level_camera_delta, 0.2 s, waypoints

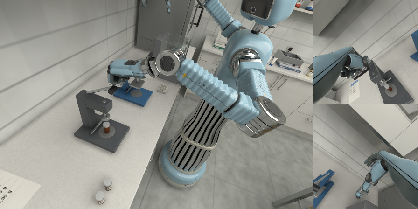R 26 158 910, 0 100 0, -94 0 33, 108, tips 16 23 126, 25 155 127, 7 155 127, -11 156 122, -28 156 103. L -90 349 458, -10 99 3, 94 10 -34, 0, tips 40 -109 94, 20 -62 74, 6 -62 69, -9 -58 62, -21 -58 57. Camera 1587, 12 67 73, 99 -17 0

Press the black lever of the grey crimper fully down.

R501500500500500500500 L513532495500500500500t498501502i501499497m500500500r499500501l500500500
